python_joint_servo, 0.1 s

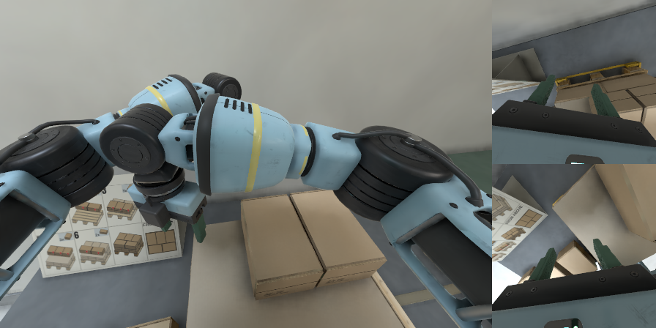R joints 124 -10 -83 83 95 -97 108, 399 138 301, 1 -1 -100, -26 -97 1, 71. L joints 121 11 -81 59 88 -100 33, 622 76 301, 1 0 -100, -27 -96 -1, 70. Torso joints 399. Base. Camera 204 2 618, 80 3 -60, 4 -100 0
right.servo_j([2.162, -0.175, -1.450, 1.442, 1.663, -1.699, 1.889])
right.gripper.move(0.071)
left.servo_j([2.114, 0.185, -1.421, 1.032, 1.534, -1.738, 0.579])
left.gripper.move(0.070)
torso.move(0.399)
base.move(0.000, 0.000, 0.000)

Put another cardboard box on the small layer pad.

base.move(-0.020, 0.028, 0.052)
